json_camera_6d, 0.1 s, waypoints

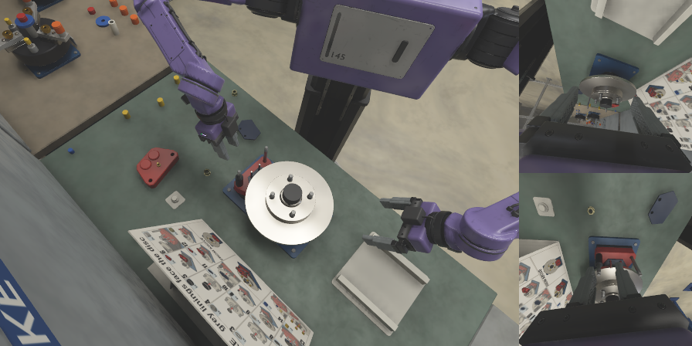R -80 -63 807, 18 54 82, 49 -77 40, 36. L 274 111 728, -58 2 81, -53 75 -40, 94. Base. Camera 888, 5 -44 -90
{"right": {"position": [-0.080, -0.063, 0.807], "rotation": [-0.853, -0.331, 0.403, 0.491, -0.772, 0.403], "gripper": 0.036}, "left": {"position": [0.274, 0.111, 0.728], "rotation": [0.617, 0.663, 0.424, -0.531, 0.748, -0.397], "gripper": 0.094}, "base": [0.000, 0.000, 0.000]}

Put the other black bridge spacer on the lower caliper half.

{"right": {"position": [-0.080, -0.065, 0.807], "rotation": [-0.849, -0.337, 0.406, 0.498, -0.769, 0.401], "gripper": 0.036}, "left": {"position": [0.282, 0.114, 0.727], "rotation": [0.610, 0.673, 0.418, -0.547, 0.740, -0.392], "gripper": 0.094}, "base": [-0.001, 0.000, -0.014]}
